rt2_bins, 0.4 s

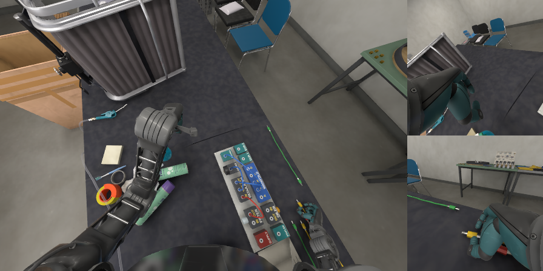R 122 -566 12, 46 21 -86, 41 -91 0, 11, tips 17 29 106, 18 66 108, 6 44 74, -10 40 66. L 450 91 419, 0 0 -100, -100 0 0, 11, tips 18 -28 106, 18 -65 107, 6 -43 75, -10 -41 66. Base. Head 0 69. Camera 216 0 895, 36 0 -93, 0 -100 0

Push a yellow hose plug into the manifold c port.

0 134 131 116 128 128 126 225 128 128 128 128 128 128 128 128 128 128 128 128 128 128 128 128 128 128 225 128 128 128 128 128 128 128 128 128 128 128 128 128 128 128 128 128
